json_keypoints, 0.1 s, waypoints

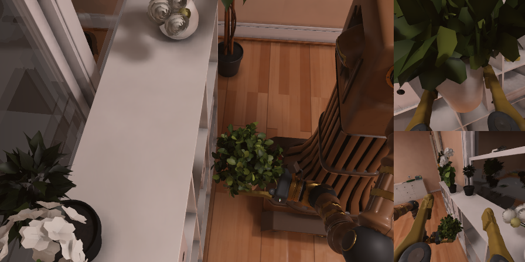R 385 21 581, 41 91 -7, 84 -40 -36, 100. L 379 288 146, 97 -23 -3, -23 -97 0, 91. Camera 416 760 1141, 10 -51 -85, -99 -13 -4
{"right": {"points": [336.2, -88.3, 589.4, 334.7, 45.3, 602.4, 435.5, -3.3, 559.1]}, "left": {"points": [262.5, 315.5, 149.3, 366.5, 233.9, 146.1, 392.0, 341.5, 146.1]}}

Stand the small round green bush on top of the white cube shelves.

{"right": {"points": [335.7, -88.0, 590.3, 334.3, 45.5, 603.3, 435.1, -3.1, 560.0]}, "left": {"points": [266.9, 357.5, 231.7, 368.2, 275.7, 229.8, 396.1, 372.8, 229.5]}}
